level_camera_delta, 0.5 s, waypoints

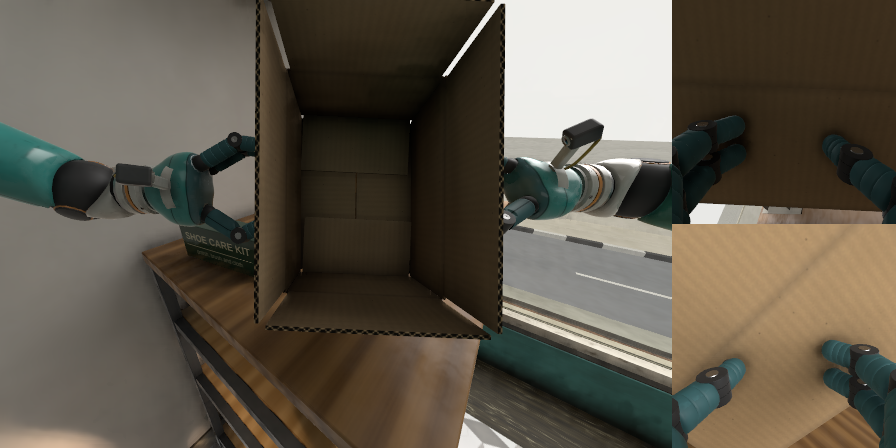R 136 76 283, -100 0 1, 1 -45 89, 57, tips 0 -37 146, 12 35 147, -12 37 147. L -73 77 281, 100 -1 1, 1 92 -39, 56, tips 0 37 145, 12 -36 147, -12 -36 147. Base. Head 8 24. Camera 266, 0 41 91, 100 0 0

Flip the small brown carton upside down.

R493522496459498500499t500500500i500502501m500498500 L510521496459501500498t500498501i500502500m500498501 B500500500
